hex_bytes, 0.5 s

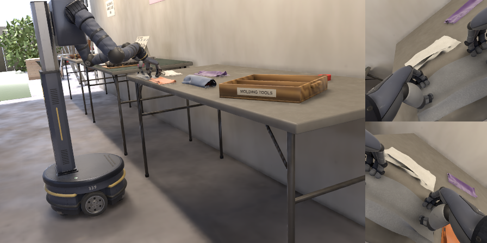R -215 269 2336, -1 100 9, 93 -2 38, 24, tips 15 28 124, 21 66 126, 4 67 125, -12 67 121, -28 69 110. L -280 269 2494, 5 100 -7, -93 2 -38, 23, tips 15 -28 124, 21 -67 125, 4 -66 125, -13 -67 122, -28 -69 109. Base. Camera 1086, -2 25 97, 100 8 0

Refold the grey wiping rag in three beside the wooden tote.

8125A97FA80E80576FBDB8037F180B8008008008008008008008008008008008007F8AAE7F981280176EBB67F68138078008008008007F27FF800800800800800800800800800
